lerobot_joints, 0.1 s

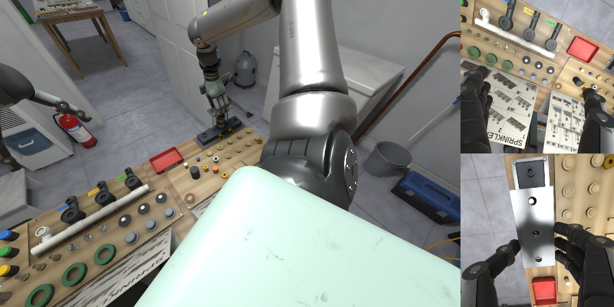R joints -36 128 9 90 -61 27 -47, 483 -558 152, -4 -6 -100, -94 35 2, 45, tips 0 -32 145, 23 30 146, 0 31 147, -23 30 146. L joints 133 -14 -121 57 -83 57 -118, 557 -67 363, 0 0 -100, 0 -100 0, 126, tips 0 76 145, 23 -74 147, 0 -74 147, -23 -74 147. Torso joints 730. Camera 96 -67 622, 33 -52 -79, -84 -54 0
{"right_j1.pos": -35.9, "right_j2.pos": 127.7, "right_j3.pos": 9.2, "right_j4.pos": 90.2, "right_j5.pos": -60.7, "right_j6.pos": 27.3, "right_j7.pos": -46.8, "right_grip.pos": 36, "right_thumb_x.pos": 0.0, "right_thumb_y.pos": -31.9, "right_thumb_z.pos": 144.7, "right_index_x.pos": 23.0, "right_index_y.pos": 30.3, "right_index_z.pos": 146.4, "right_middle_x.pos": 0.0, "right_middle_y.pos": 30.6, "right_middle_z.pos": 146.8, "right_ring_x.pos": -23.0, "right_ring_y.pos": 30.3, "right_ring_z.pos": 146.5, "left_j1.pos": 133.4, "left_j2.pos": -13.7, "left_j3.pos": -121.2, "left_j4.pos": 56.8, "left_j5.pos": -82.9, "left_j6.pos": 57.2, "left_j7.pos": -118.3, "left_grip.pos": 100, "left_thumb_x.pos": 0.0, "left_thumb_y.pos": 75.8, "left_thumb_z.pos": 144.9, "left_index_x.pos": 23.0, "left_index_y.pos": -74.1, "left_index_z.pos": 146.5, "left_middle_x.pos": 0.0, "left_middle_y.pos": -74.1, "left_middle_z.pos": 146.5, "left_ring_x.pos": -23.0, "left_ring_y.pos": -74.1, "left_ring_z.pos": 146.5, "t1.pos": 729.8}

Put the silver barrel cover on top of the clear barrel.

{"right_j1.pos": -36.3, "right_j2.pos": 127.7, "right_j3.pos": 9.3, "right_j4.pos": 90.0, "right_j5.pos": -60.5, "right_j6.pos": 27.4, "right_j7.pos": -46.8, "right_grip.pos": 24, "right_thumb_x.pos": 0.0, "right_thumb_y.pos": -15.2, "right_thumb_z.pos": 140.7, "right_index_x.pos": 23.0, "right_index_y.pos": 21.5, "right_index_z.pos": 144.6, "right_middle_x.pos": 0.0, "right_middle_y.pos": 21.8, "right_middle_z.pos": 145.4, "right_ring_x.pos": -23.0, "right_ring_y.pos": 23.1, "right_ring_z.pos": 145.0, "left_j1.pos": 133.4, "left_j2.pos": -13.7, "left_j3.pos": -121.2, "left_j4.pos": 56.8, "left_j5.pos": -82.9, "left_j6.pos": 57.2, "left_j7.pos": -118.3, "left_grip.pos": 100, "left_thumb_x.pos": 0.0, "left_thumb_y.pos": 75.8, "left_thumb_z.pos": 144.9, "left_index_x.pos": 23.0, "left_index_y.pos": -74.1, "left_index_z.pos": 146.5, "left_middle_x.pos": 0.0, "left_middle_y.pos": -74.1, "left_middle_z.pos": 146.5, "left_ring_x.pos": -23.0, "left_ring_y.pos": -74.1, "left_ring_z.pos": 146.5, "t1.pos": 729.8}
